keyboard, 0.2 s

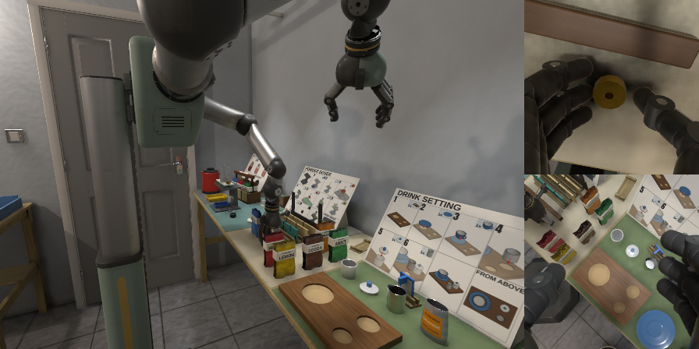R 216 -25 585, 21 77 60, 94 0 -33, 79, tips 0 -49 145, 23 47 146, 0 47 147, -23 48 147. L 34 476 965, -3 100 4, 54 5 -84, 33, tips 0 27 145, 23 -24 146, 0 -24 147, -23 -24 146. Base. Camera 1296, 0 19 98, 100 1 0

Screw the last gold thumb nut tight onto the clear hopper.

L> x7 thumb 0 -1 -2 index 0 -2 0 middle 0 -1 -1 ring 0 -2 0
